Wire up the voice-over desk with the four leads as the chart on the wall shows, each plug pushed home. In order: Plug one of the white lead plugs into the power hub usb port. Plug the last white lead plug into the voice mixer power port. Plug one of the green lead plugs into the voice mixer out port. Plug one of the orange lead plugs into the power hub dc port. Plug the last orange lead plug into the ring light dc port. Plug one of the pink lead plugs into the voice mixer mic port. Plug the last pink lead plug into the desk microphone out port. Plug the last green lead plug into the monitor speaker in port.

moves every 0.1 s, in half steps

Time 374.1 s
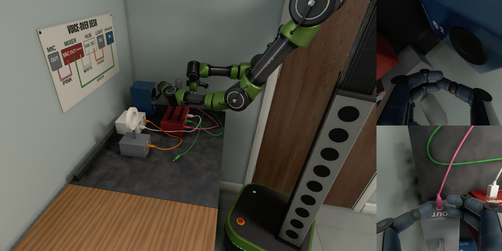C533 R512652556498600501486501401024t500479629i512520631m488520631e596588528 L470637548492556582437433540000t500504629i512498630m488497630e556594450

R572428431497460490500 L486446350509494504500
R582434418491454492500 L491446346509492502500
R586440410488450493500 L495444347509492502500
R584452415486448494500 L498442349511492501500
R574464426488452493500 L500438350511492501500
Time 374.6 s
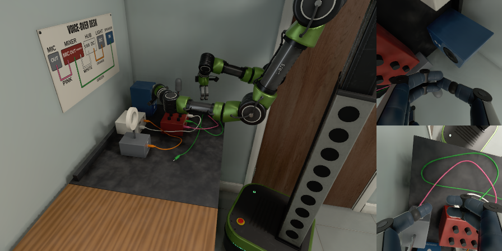C533 R526640541503600497515496401024t500479629i512520631m488520631e613597523 L466626519487551585436430532000t500504629i512498630m488497630e566600437

R553478451490466495500 L503438351511492503500
R530488475495480497500 L502436349511490503500
L502438349511490503500
L500438350513488501500
L498438351515486500500
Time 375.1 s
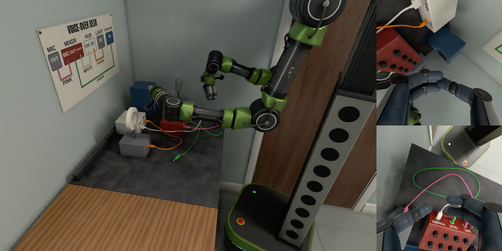C533 R532637535506600494530492405024t500479629i512520631m488520631e619599522 L466614490481544588435427523000t500504629i512498630m488497630e574602429

L496436351517482501500
L496436349520480503500
L494436350521478502500
L494436350524474503500
L495438354526472503500
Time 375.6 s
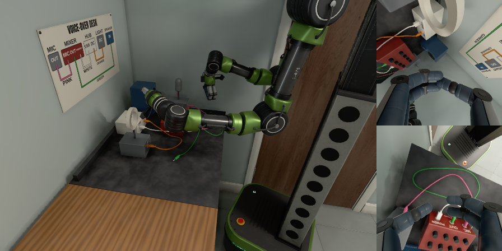C533 R532637535506600493530492405024t500479629i512520631m488520631e619599522 L463602460469533589434425504000t500504629i512498630m488497630e577603426

L499442369524474503500
L503448389522476504500
L504464426
L503478460
hold
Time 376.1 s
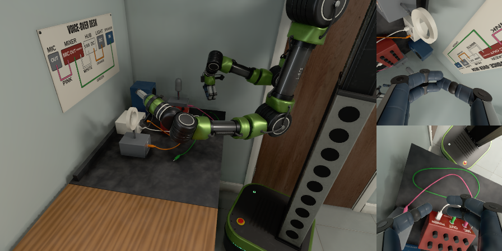C533 R532637535506600493530492405024t500479629i512520631m488520631e619599522 L463593440456521587436425486000t500504629i512498630m488497630e579603424

hold
hold
hold
B500501501
B501507507
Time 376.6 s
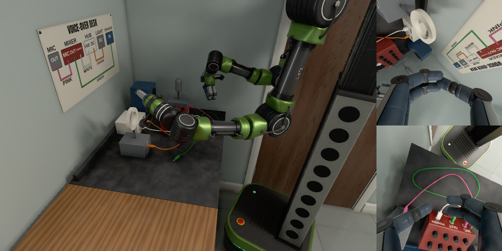C533 R532637534506600493530492405024t500479629i512520631m488520631e619599522 L462593439455520587436425485000t500504629i512498630m488497630e579603424

B502518519
B503531533
B503542544
B504551553
B504556559
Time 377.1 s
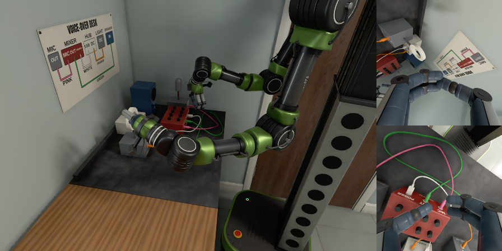C533 R511637502507600494544492410024t500479629i512520631m488520631e602599505 L456593398443520580439425476000t500504629i512498630m488497630e575603403

B504558561
B504556560
B504551555
B503542546
B502532534
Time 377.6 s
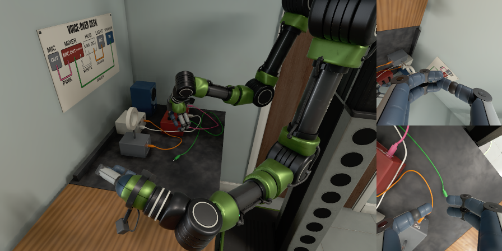C533 R492637454508600496560492420024t500479629i512520631m488520631e579599474 L458593341429520567445425464000t500504629i512498630m488497630e574603369

B502520521
hold
hold
hold
hold
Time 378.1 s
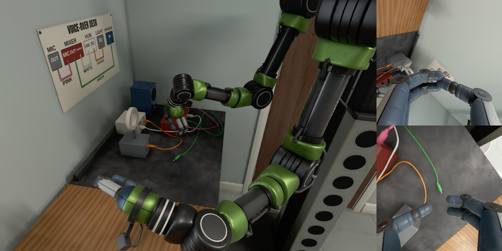C533 R491637450508600496562492422024t500479629i512520631m488520631e576599468 L460593337427521565446424463000t500504629i512498630m488497630e574603363

hold
hold
hold
hold
hold
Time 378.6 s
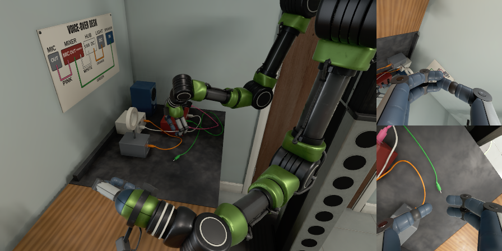C533 R491637449508600496562492422024t500479629i512520631m488520631e576599468 L459593335427520565446425463000t500504629i512498630m488497630e574603362

hold
hold
hold
hold
R502500502 L502500502
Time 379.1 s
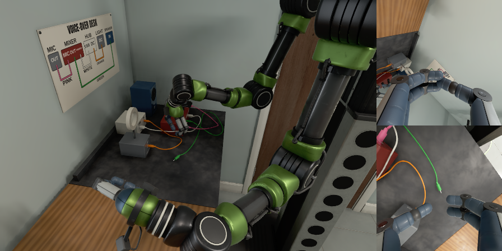C533 R491637449508600496562492422024t500479629i512520631m488520631e576599468 L459593335427520565446425463000t500504629i512498630m488497630e574603362

R502510502e498512500 L504508502e500512500
R502526502e498528500 L504526504e500528500
R504546502e500544500 L504546502e500544500
R502562502e502554500 L502562502e500552500
R502566502e502556500 L502564500e500556500
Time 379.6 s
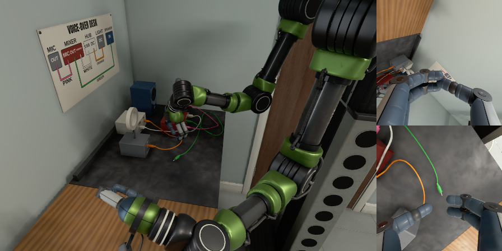C533 R491644449508600496562492422024t500479629i512520631m488520631e576604468 L459600335427520565446425463000t500504629i512498630m488497630e574608363

R502566500e500558500 L502562502e498556500
R502560500e500558500 L502558502e498558500
R504558500e500558500 L502556502e498558500
R502554502e498558500 L502554502e498558500
R502548502e498558500 L502546502e498558498
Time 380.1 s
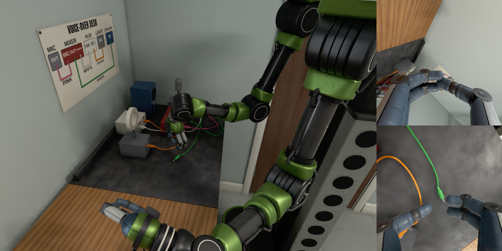C533 R491656449508600496562492422024t500479629i512520631m488520631e576615468 L459612335427520565446425463000t500504629i512498630m488497630e574619363

R502534502e496548500 L502534502e498550498
hold
hold
L504500500
hold
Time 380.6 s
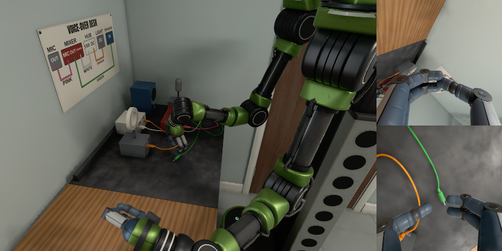C533 R491659449508600496562492422024t500479629i512520631m488520631e576621468 L459615335427520565446425463000t500504629i512498630m488497630e574625362

hold
hold
hold
R510508497494480505500
R517514493487464511500
R517514493487464511500
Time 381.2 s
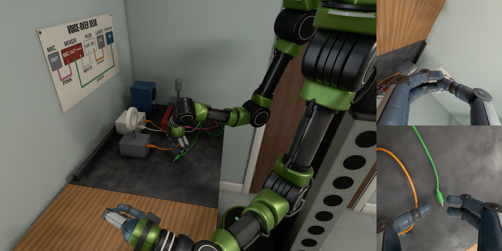C533 R492661448506600493570491429024t500479629i512520631m488520631e579622469 L459616335427520565446425463000t500504629i512498630m488497630e574625362

hold
hold
hold
R502500502
hold
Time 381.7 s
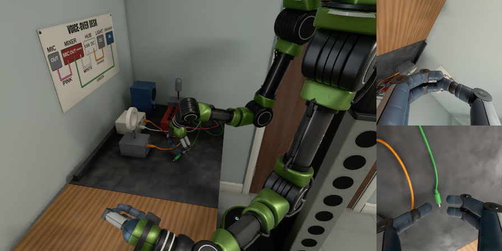C533 R492662448504600491575491434024t500479629i512520631m488520631e582624471 L459616335427520565446425463000t500504629i512498630m488497630e574625362

hold
hold
hold
hold
hold
L502498502
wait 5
R502502502500498500500i500499500m500499500
R502520502500490500500t500501500
R502540504500482500500t500503499i500497499m500497499
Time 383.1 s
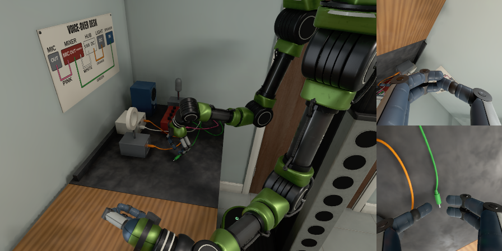C533 R492662448504600491576491435023t500479629i512520630m488519631e583624471 L459616335427520565446425463000t500504629i512498630m488497630e574625362

R500550504500480500500t500501500i500499500m500499500
R502550504t500502499i500498499m500498499
R502542502500492502500t500500501i500499500m500499500
R504536502t500502499i500498499m500498499
R502524500t500504498i500497499m500497499
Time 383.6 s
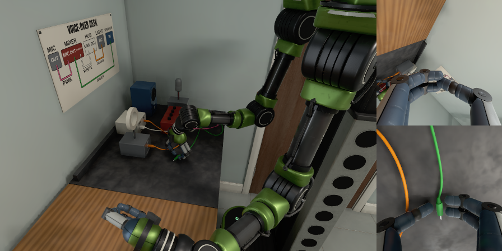C533 R492671448505600492581491442019t500481629i512517630m488517630e585624472 L459616335427520565446425463000t500504629i512498630m488497630e574625362

Rt500501500i500500501m500500501
Rt500498502
Rt500500503i500497501m500497501
Rt500501503i500495500m500495500
Rt500502503i500495500m500495500
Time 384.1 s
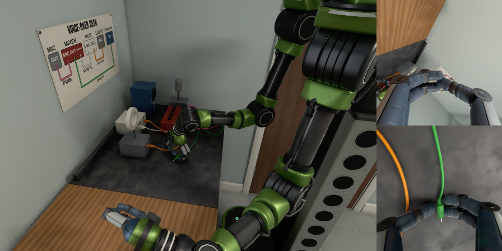C533 R492672448504600492581492442012t500485627i512514631m488514631e585624472 L459616336427520565446425463000t500504629i512498630m488497630e574625362

Rt500502502i500495500m500495500
Rt500502502i500495500m500495500
Rt500497502i500495500m500501500
Rt500498501i500499499m500499499
Rt500501500i500498498m500497498
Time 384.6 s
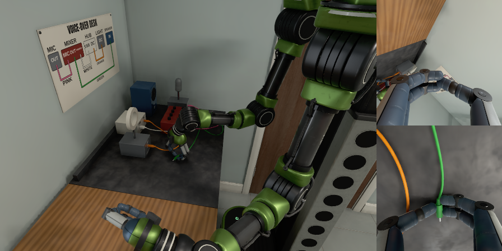C533 R492672448504600492581492442007t500487628i512510631m488512631e585624472 L459616335427520565446425463000t500504629i512498630m488497630e574625362

Rt500504499i500497498m500495498
Rm500495498
hold
hold
hold
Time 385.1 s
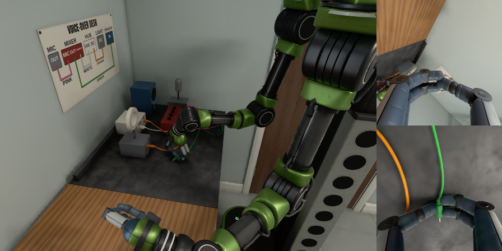C533 R492672448504600492581492442005t500488627i512510630m488511630e585624472 L459616335427520565446425463000t500504629i512498630m488497630e574625362

R504498500
R504492500
R504484500
R504478500
R502474500
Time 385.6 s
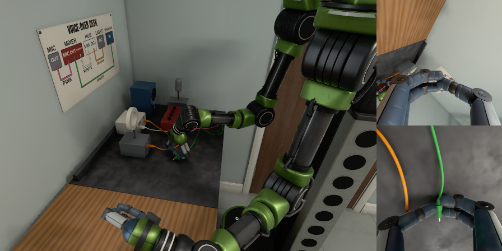C533 R492670448504600492581492442005t500487628i512509630m488510631e585624472 L459616335427520565446425463000t500504629i512498630m488497630e574626362

R502476500
R502482500
R502490502
hold
hold
hold
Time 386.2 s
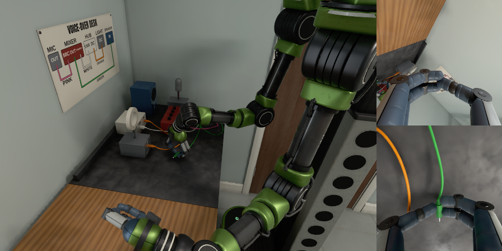C533 R492668448504600492581492442005t500487628i512509630m488510631e585624472 L459616335427520565446425463000t500504629i512498630m488497630e574625362

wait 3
R502496474500498502500
R504494448502498502500
R504492424504498504500
R505492414503498506500
R505492412503498506500
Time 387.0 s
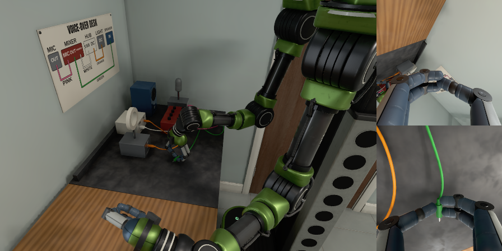C533 R492667439503600493582494443005t500487628i512509630m488510631e583623469 L459616335427520565446425463000t500504629i512498630m488497630e574625362

R503490412503498506500
R505490412503498506500
R503490412501498506500
R505492412501500506500
R505492412
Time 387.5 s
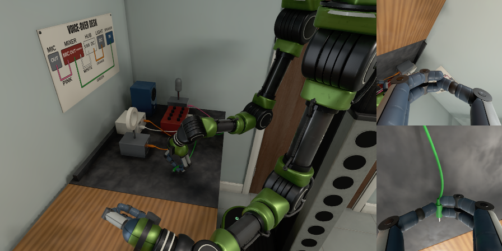C533 R492665422498600496583499444005t500488628i512509630m488510631e579621462 L459616335427520565446425463000t500504629i512498630m488497630e574625363

R507494412500498502500
R508494410
R508494410
R508494410
R507494412500498500500
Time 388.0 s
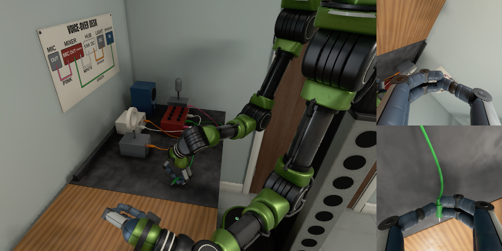C533 R493665404498600496583500445005t500488628i512509630m488510630e574618453 L459616335427520565446425463000t500504629i512498630m488497630e574625363

R507494414
R505494416
R505494420
R500494424
R498494428
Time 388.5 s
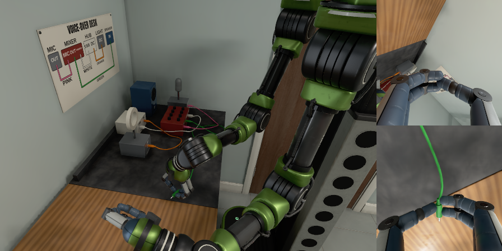C533 R493664388498600496584500445005t500488628i512509630m488510630e569612443 L459616335427520565446425463000t500504629i512498630m488497630e574625363

R494496429500502502500
R494496431
R494496431
R495494435498502500500
R498496452
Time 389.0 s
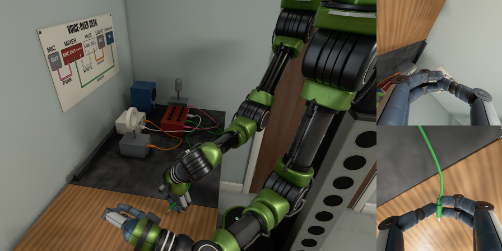C533 R492664374497600497583500444005t500488628i512509630m488510630e564604432 L459616335427520565446425463000t500504629i512498630m488497630e574625363

hold
hold
hold
hold
hold
